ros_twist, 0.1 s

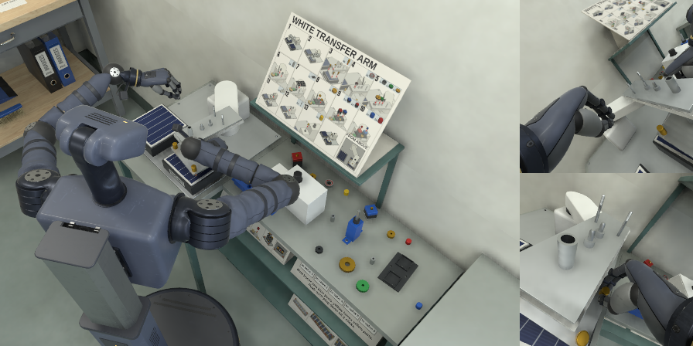R 512 -79 850, 16 18 -97, 83 -56 3, 9, tips 15 35 124, 24 58 125, 6 60 125, -10 43 56, -22 42 51. L 652 83 987, 20 -48 -86, -32 79 -52, 0, tips 15 -41 124, 23 -50 125, 7 -50 125, -10 -41 61, -22 -40 55. Base. Camera -496 -497 2101, 61 15 -78, 22 -98 -2

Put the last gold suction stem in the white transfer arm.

right_twist: {linear: {x: 0.000, y: 0.000, z: 0.000}, angular: {x: 0.00, y: 0.00, z: 0.00}}
right_gripper: {position: 0.000}
right_thumb: {thumb_x: -0.013, thumb_y: -0.037, thumb_z: 0.016}
right_index: {index_x: 0.004, index_y: 0.022, index_z: 0.010}
right_middle: {middle_x: 0.002, middle_y: 0.025, middle_z: 0.010}
right_ring: {ring_x: 0.000, ring_y: 0.000, ring_z: 0.000}
right_little: {little_x: 0.000, little_y: 0.000, little_z: 0.000}
left_twist: {linear: {x: 0.000, y: 0.000, z: 0.000}, angular: {x: 0.00, y: 0.00, z: 0.00}}
left_gripper: {position: 0.000}
left_thumb: {thumb_x: 0.000, thumb_y: 0.000, thumb_z: 0.000}
left_index: {index_x: 0.000, index_y: 0.000, index_z: 0.000}
left_middle: {middle_x: 0.000, middle_y: 0.000, middle_z: 0.000}
left_ring: {ring_x: 0.000, ring_y: 0.000, ring_z: 0.000}
left_little: {little_x: 0.000, little_y: 0.000, little_z: 0.000}
cmd_vel: {linear: {x: 0.000, y: 0.000}, angular: {z: 0.00}}
